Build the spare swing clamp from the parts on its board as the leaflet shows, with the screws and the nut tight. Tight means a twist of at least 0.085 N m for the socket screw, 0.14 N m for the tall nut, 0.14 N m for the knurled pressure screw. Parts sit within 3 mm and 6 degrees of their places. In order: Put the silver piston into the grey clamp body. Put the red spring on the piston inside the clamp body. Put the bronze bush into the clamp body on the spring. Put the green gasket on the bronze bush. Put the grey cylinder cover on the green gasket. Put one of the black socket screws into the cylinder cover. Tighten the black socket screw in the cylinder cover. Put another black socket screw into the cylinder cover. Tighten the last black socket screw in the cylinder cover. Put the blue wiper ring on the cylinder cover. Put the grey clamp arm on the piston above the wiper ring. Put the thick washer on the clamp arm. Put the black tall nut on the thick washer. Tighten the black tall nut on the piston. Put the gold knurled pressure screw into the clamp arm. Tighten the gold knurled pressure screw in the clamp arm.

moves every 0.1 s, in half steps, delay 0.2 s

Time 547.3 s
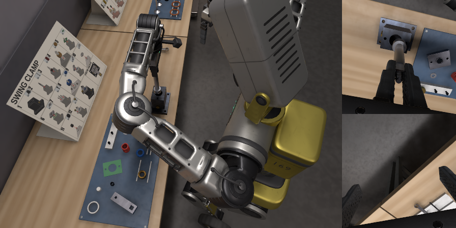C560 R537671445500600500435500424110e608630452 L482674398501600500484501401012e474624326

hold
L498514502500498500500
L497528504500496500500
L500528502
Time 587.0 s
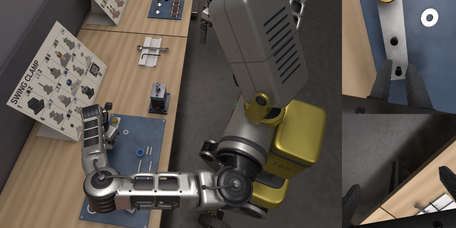C560 R537671445500600500435500424110e608630452 L432720348500600500588500453009e457643284

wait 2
L500466500
L502430502500496500500
L507404509500484500500
L512396512500474500500
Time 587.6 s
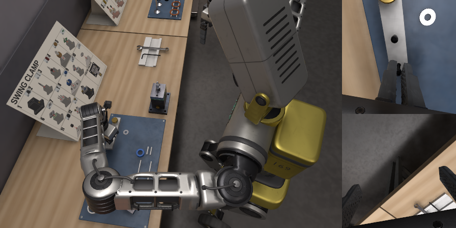C560 R537671445500600500435500424110e608630452 L432712348500600500589501454009e457640283

L514390516500472498500
L516392518498470498500
L521396525498466500500e515446522
L531402537500464500500e518444531
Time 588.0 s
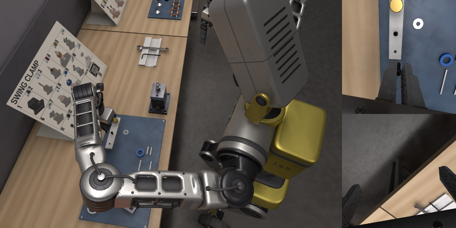C560 R537671445500600500435500424110e608630452 L435689352500600500597500474009e459629284

L547424553500462500500
L561450569500462500500
L567474580500466500500
L571490585500468500500
